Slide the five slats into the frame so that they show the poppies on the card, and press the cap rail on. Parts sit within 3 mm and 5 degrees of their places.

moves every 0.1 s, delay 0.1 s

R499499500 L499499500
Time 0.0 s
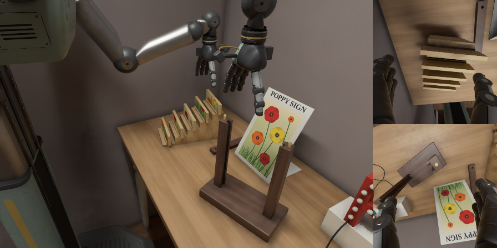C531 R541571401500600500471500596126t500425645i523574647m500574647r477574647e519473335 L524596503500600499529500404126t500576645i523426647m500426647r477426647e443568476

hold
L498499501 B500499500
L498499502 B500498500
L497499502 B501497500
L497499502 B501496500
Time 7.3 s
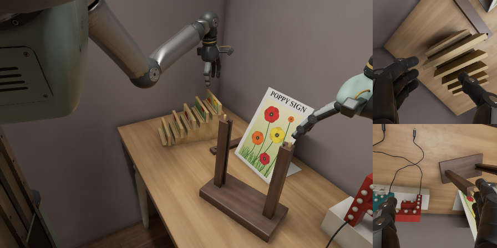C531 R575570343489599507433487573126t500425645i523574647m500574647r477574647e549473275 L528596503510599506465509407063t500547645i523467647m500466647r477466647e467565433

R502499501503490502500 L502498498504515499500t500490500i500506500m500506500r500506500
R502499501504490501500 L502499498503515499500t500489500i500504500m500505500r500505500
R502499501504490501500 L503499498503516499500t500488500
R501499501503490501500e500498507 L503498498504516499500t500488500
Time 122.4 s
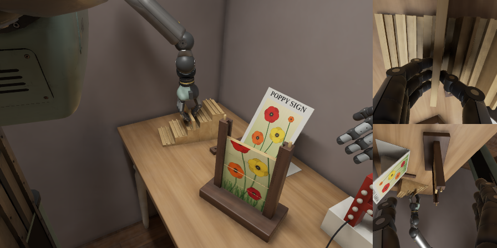C531 R589567354449579535443500418126t500425645i523574647m500574647r477574647e550479295 L505630481508600502596491527007t500514645i523489647m500489647r477490648e446505483

L498488500
L498485499
L498481498
L498477498
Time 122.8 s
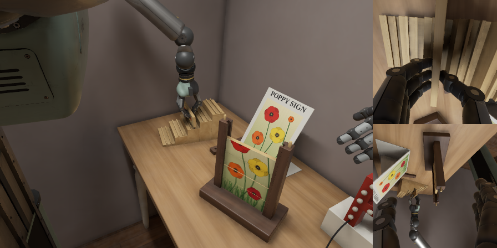C531 R589567354449579535443500418126t500425645i523574647m500574647r477574647e550479295 L505625481509600502596491527007t500514645i523489647m500489647r477490648e443503484

L497473498
L497468498
L498465497500499500500
L500463495500497501500
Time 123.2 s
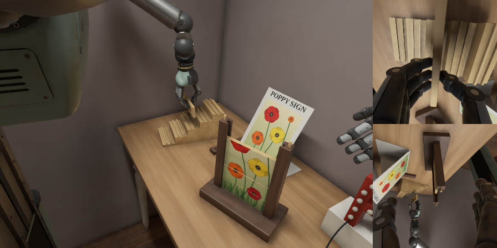C531 R589567354449579535443500418126t500425645i523574647m500574647r477574647e550479295 L504613481509600502596491527007t500514645i523489647m500489647r477490648e437499485

L502461490500495501500e498488501
L505461486500495501500e502488501
L509464482500495501500e508490500
L513467478499494501500e515490499
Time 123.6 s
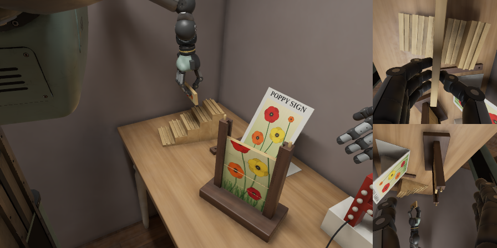C531 R589567354449579535443500418126t500425645i523574647m500574647r477574647e550479295 L505598478508600503594491533007t500514645i523489647m500489647r477490648e433494485

L516471474499494501500
L517475472500495502500
L518477471500495502500
L519478470499495501500
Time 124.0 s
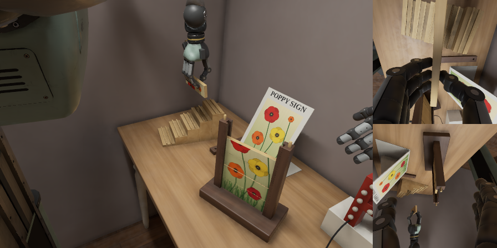C531 R589567354449579535443500418126t500425645i523574647m500574647r477574647e550479295 L513585466506600503591493542007t500514645i523489647m500489647r477490648e441490485

L518478469499495501500e529486494
L517477469500495501500e531477491
L516478469500494501500e532474488
L517480467500494501500e533477486
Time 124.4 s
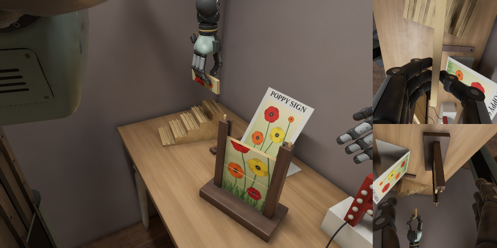C531 R589567355449579535443500418126t500425645i523574647m500574647r477574647e550479295 L521575453505600502587495549007t500514645i523489647m500489647r477490648e453484482

L517484465499495500500e533478483
L516488463499495500500e532480482
L514489463499495501500
L514490461499495501500
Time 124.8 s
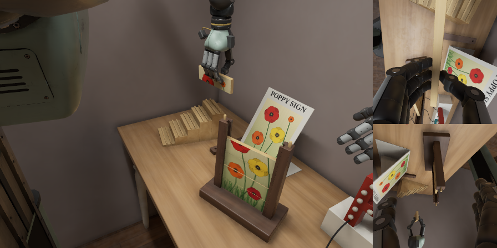C531 R589567354449579535443500418126t500425645i523574647m500574647r477574647e550479295 L529569438504600502583496556007t500514645i523489647m500489647r477490648e466474475

L513492461499494501500e532485476
L513493461500494500500e531484474
L512495460500495500500e530493475
L512499459499495501500e530499475
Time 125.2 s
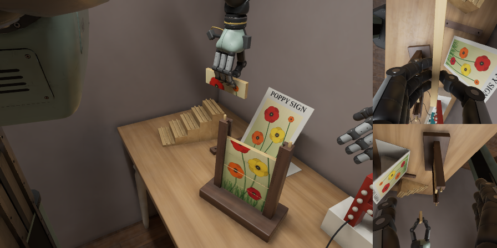C531 R589567354449579535443500418126t500425645i523574647m500574647r477574647e550479295 L535566423503600502578497562007t500514645i523489647m500489647r477490648e479468466

L512500461499495501500t500486494i500508496m500508497
L512500463499494500500
L512500463499494500500
L511500462500495501500
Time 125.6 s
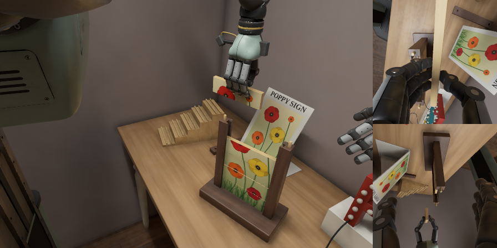C531 R589567354449579535443500418126t500425645i523574647m500574647r477574647e550479295 L541566404501600501572498570007t500514645i523489646m500489647r477490648e491468455

L510501463500496500500
L509502465499497500500
L508501469e517502474
L508502474
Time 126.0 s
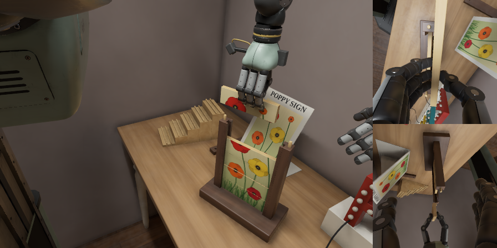C531 R589567354449579535443500418126t500425645i523574647m500574647r477574647e550479295 L546567388500600500568500574007t500514645i523489646m500489647r477490648e501470443

L506506479
L504511485
L502511492
L500510497
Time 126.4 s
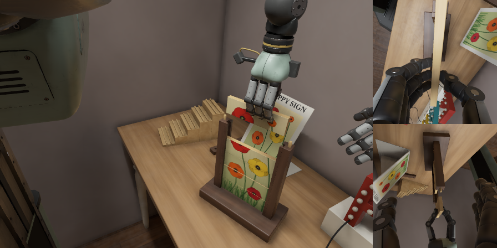C531 R589567354449579535443500418126t500425645i523574647m500574647r477574647e550479295 L549571380500600500568500573007t500514645i523489646m500489647r477490648e507471435

L498508499
L498505500
L498502500
hold
